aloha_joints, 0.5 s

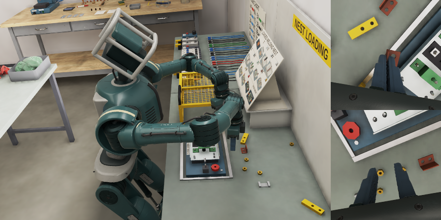R joints 101 15 -107 90 -78 76 78, 453 -15 112, -2 1 -100, 10 99 1, 29. L joints 77 50 -77 116 80 -85 4, 437 166 121, 15 -14 -98, -86 -51 -6, 2. Torso joints 380. Base. Camera 381 -1114 986, -15 84 -52, 99 11 -11
[1.351, 0.880, -1.344, 2.025, 1.393, -1.489, 0.076, 0.02, 1.760, 0.262, -1.862, 1.572, -1.356, 1.327, 1.359, 0.26, 0.380, 0.000, 0.000, 0.000]

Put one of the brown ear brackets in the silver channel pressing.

[1.330, 0.983, -1.329, 2.154, 1.497, -1.486, -0.095, 0.00, 1.729, 0.178, -1.869, 1.408, -1.319, 1.315, 1.658, 0.23, 0.380, 0.000, 0.000, 0.000]
